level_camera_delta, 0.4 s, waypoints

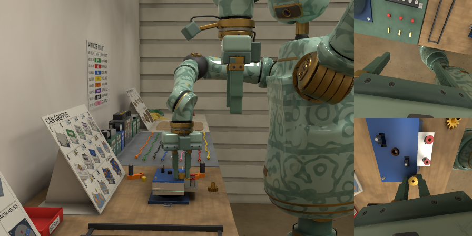R 14 293 1098, 0 100 0, 98 0 20, 22. L 106 59 721, 0 100 0, 8 0 100, 110. Base. Camera 384, 0 12 99, 100 0 0

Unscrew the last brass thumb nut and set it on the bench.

R501500498500401501478 L500500499
